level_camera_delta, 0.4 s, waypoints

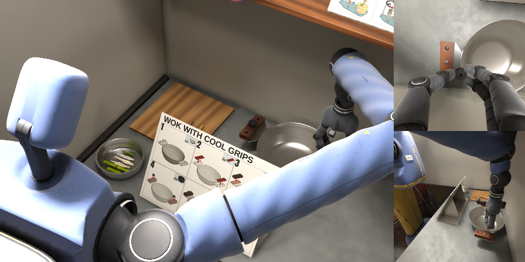R 411 1401 1227, 0 100 0, -83 0 55, 18, tips 0 -20 177, 15 19 178, -15 20 178. Base. Camera 1549, -1 73 68, 100 1 0

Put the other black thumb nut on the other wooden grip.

R531501483500501499486t500506498i500496499m500495499 B500500500
